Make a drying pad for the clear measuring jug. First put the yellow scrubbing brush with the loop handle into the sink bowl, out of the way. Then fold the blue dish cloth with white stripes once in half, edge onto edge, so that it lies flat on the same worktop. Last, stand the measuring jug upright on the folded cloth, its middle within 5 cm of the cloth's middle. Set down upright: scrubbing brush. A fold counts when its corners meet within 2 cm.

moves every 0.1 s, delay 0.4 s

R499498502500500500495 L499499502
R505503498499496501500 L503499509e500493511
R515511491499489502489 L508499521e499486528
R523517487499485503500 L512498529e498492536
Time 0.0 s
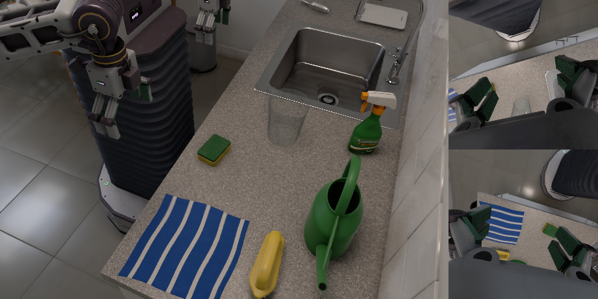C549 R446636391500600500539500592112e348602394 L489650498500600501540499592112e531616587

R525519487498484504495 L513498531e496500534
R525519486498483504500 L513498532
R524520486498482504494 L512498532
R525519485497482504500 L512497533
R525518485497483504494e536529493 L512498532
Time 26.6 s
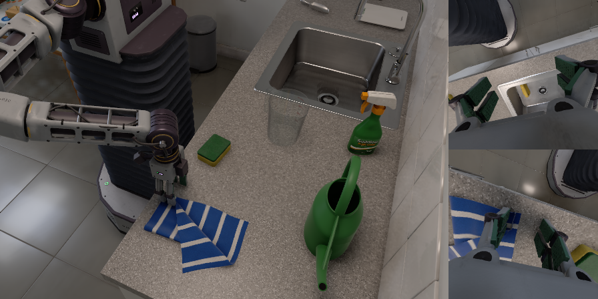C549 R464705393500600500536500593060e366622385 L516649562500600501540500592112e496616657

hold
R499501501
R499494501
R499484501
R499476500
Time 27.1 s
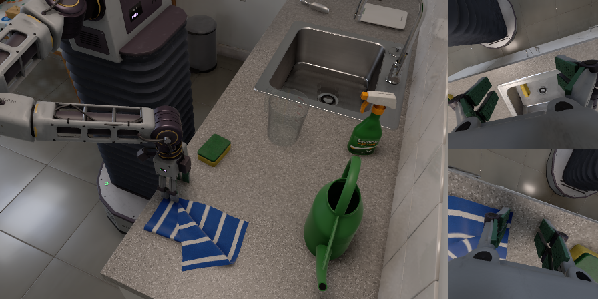C549 R465707396500600499536501593060e368623384 L516649562500600500540500592112e496616657

R498476501
R499484501
R499494501
hold
hold
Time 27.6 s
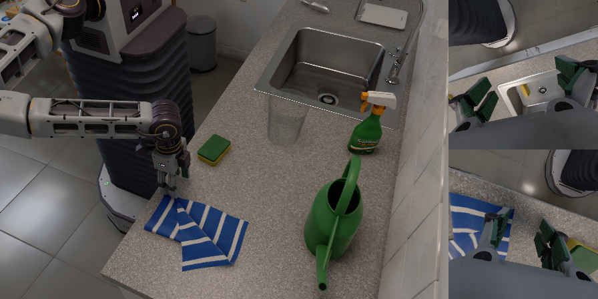C549 R465700396501600500536500593060e367622385 L516649562500600501540500592112e496616657

R501491490500507500500
R503483479500514500500
R504482473500517500500
R504485472500518500503
R505489470500518500500
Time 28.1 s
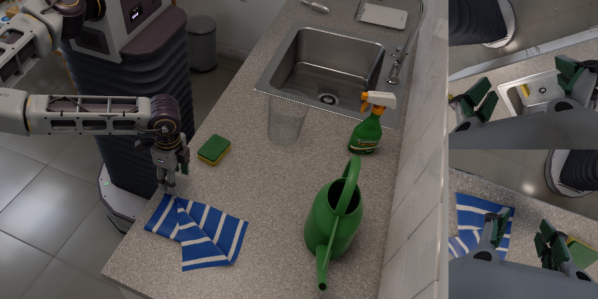C549 R465698395500600500537500593060e366621385 L516649562500600501540500592112e496616657

R505492469500518500493
R505496469500518500500
R505497469499518500485
R505498469499518500500
R505498469499517500495e513502496
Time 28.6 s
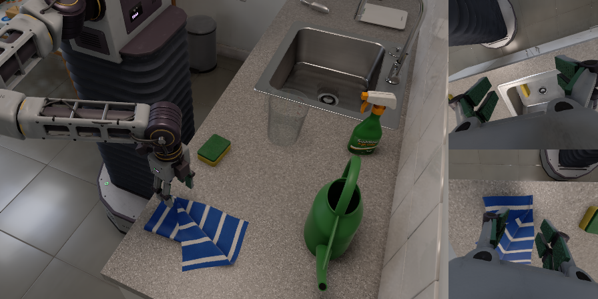C549 R468690380500600500565500576063e367621384 L516649562500600501540500592112e496616657

R505498469499517500500e514500496
R506498469499518499494e515502497
R505500470499518500500
R505501470499518500500
R505507471499517500500
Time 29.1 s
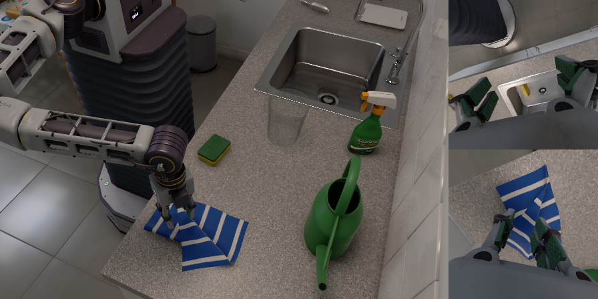C549 R472690362500600500587500550041e372623383 L516649562500600501540500592112e495616658

R504514475500515499500
R502519483500510499500
R500520492
R500513498
hold
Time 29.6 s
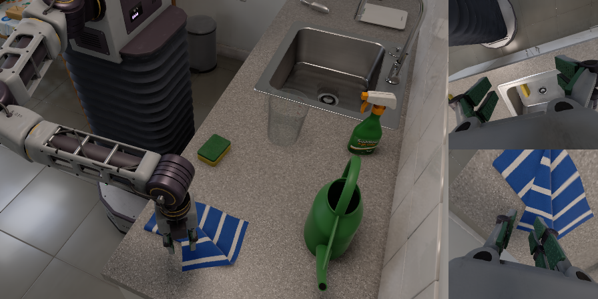C549 R475693346499600500598500519035e380625382 L516649562500600501540500592112e495616658

hold
R499498502499500500500
hold
R499499501
R499500501
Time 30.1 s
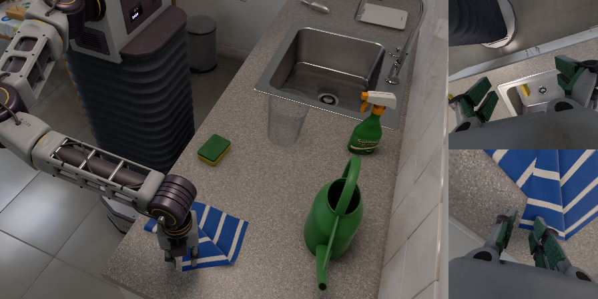C549 R476700342500600501599500513035e384627382 L516649562500600501540500592112e495616658

R499508502500502500500
R499517502500503500500
R499518502
R499513501500501500500
R499506501
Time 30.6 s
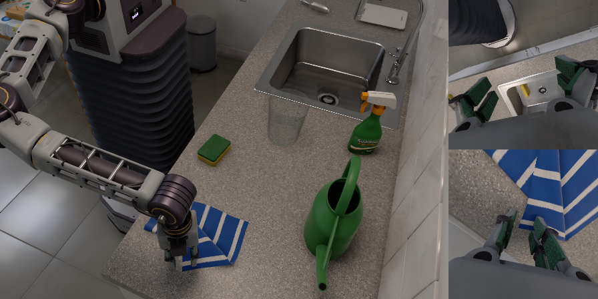C549 R476700342500600500599500513035e384627382 L516649562500600501540500592112e495616658

hold
hold
hold
R501502501500500501491
R503501501500500501482
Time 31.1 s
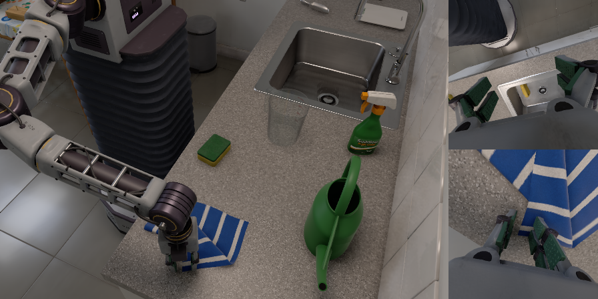C549 R476707342501600500600499510035e385629382 L516649562500600500540500592112e495616658

R505501502
R504501502500500501485
R504502502
R503502501500500501495
R504502501
R504502501
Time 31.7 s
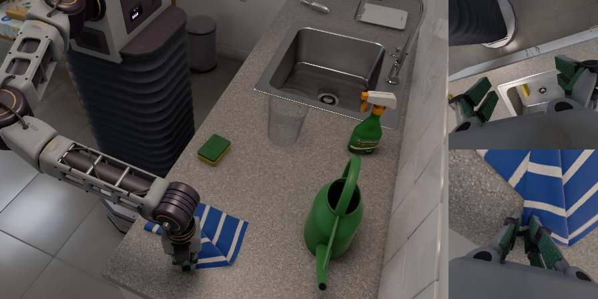C549 R478707342501600500600499510014e386629382 L516649562500600501540500592112e496616657

R503501502
R502499502
R508491502
R514482502
R517478503
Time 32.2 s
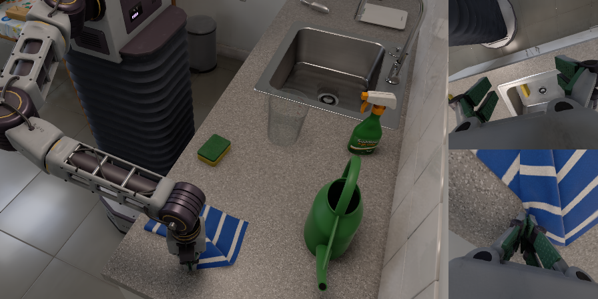C549 R480707343500600500600500510003e388630382 L516649562500600501540500592112e495616657

R514479503
R508486503
hold
hold
hold
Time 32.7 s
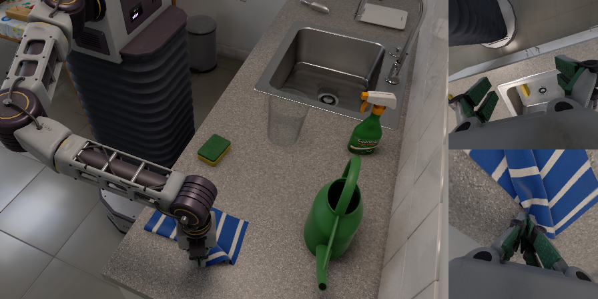C549 R486701343500600500600500510003e393630382 L516649562500600501540499592112e495616658

hold
hold
hold
R504495507500492500500
R509491513500485500500
R512490516499482500500e508496500
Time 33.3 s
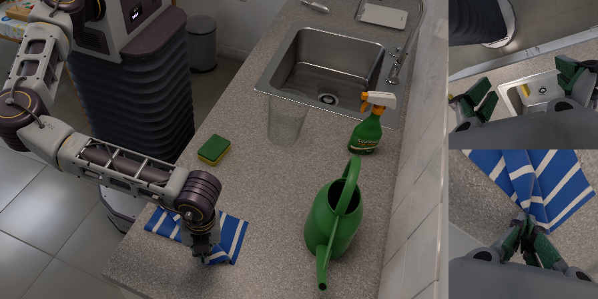C549 R488699343500600500600500510003e394630382 L516649562500600501540500592112e495616658

R511490516500481500500
R510490516500481500500
R510490516500482500500
R511490516500483500500
R511490515500482500500
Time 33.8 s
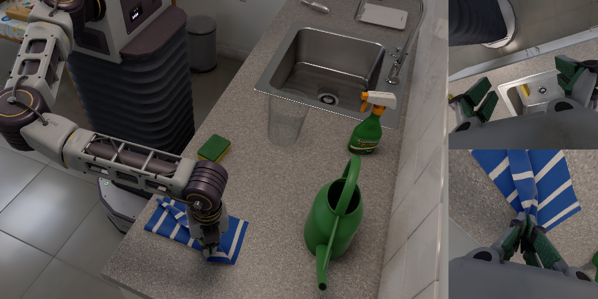C549 R491696348500600499595500531003e396629382 L516649562500600501540500592112e495616658

R511494515500482500500
R512498516500482500500
R512503515500482500500
R511508512500482500500
R510513510500482500500
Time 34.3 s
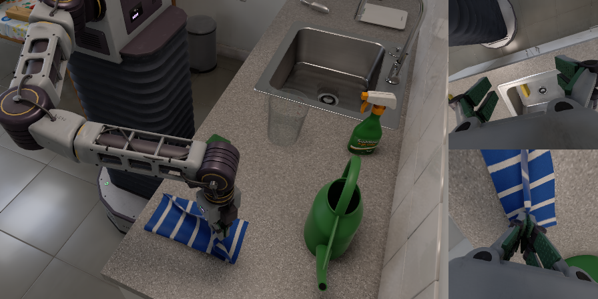C549 R497692356500600500579500561003e399629382 L516649562500600501540500592112e495616658

R509514508500482500500
R508514507500482500500
R508514507500483499500
R508514507500490499500
R508512507500496500500e512503503
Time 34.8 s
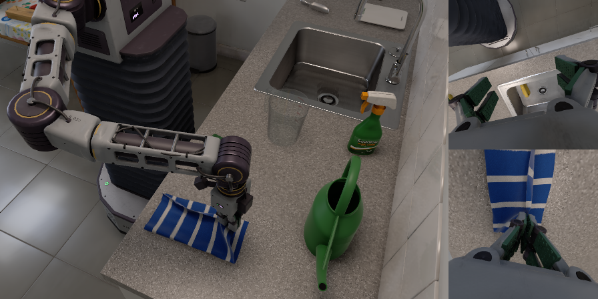C549 R504697363500600500554500584003e404631383 L516649562500600501540500592112e495616658

R504507505
R501501502
hold
hold
hold
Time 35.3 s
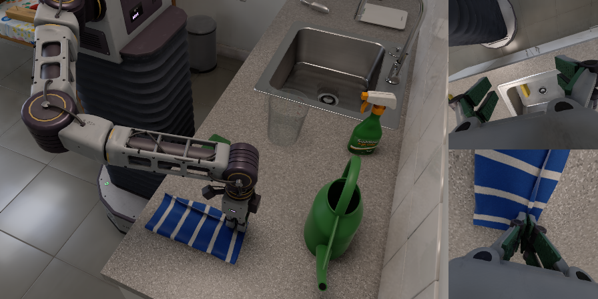C549 R508704366500600500536500593003e409634384 L516649562500600501540500592112e495616658

hold
hold
hold
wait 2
R499497501500500500518
R499495501500500500539
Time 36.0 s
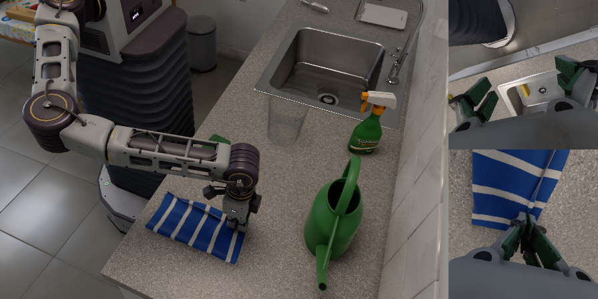C549 R509705366500600500536500593003e410634384 L516649562500600501540500592112e495616658

hold
R499497500
hold
R499498501500500500518
R499499501
R499500501
hold
